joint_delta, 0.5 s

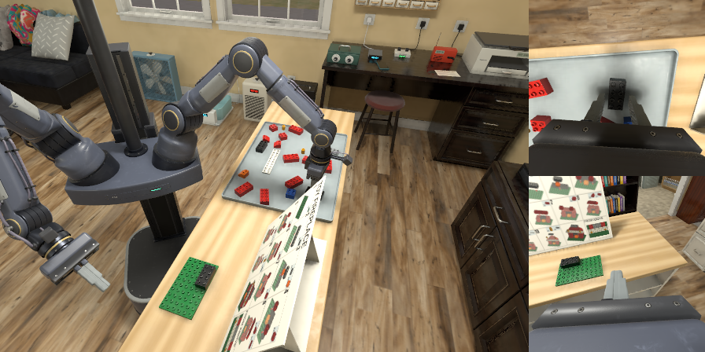R joints -19 41 -20 109 -66 -32 32, 578 -45 127, 61 59 -53, 69 -72 0, 0. L joints 42 32 -16 82 -4 51 -6, 343 605 49, 0 0 -100, 73 -68 0, 43. Torso joints 531. Base. Camera 1012 210 765, -72 22 -66, 29 96 0

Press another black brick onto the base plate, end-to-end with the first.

R500500500500500500500501 L510524503501505474495500 B500500500
